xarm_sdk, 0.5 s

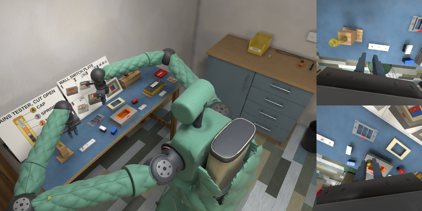R 707 110 993, 0 0 -100, 72 -69 0, 18. L 623 388 971, 0 0 -100, 0 -100 0, 20. Camera -307 646 1987, 51 -52 -69, -72 -70 0
right.set_servo_cartesian([707.2, 109.7, 993.3, 180.0, 0.0, 46.2])
right.set_gripper_position(140)
left.set_servo_cartesian([622.8, 388.1, 970.7, 180.0, 0.0, 0.1])
left.set_gripper_position(158)

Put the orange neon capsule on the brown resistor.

right.set_servo_cartesian([707.3, 109.9, 993.0, 180.0, 0.0, 46.2])
right.set_gripper_position(96)
left.set_servo_cartesian([613.5, 371.6, 905.8, 179.8, -0.1, 0.1])
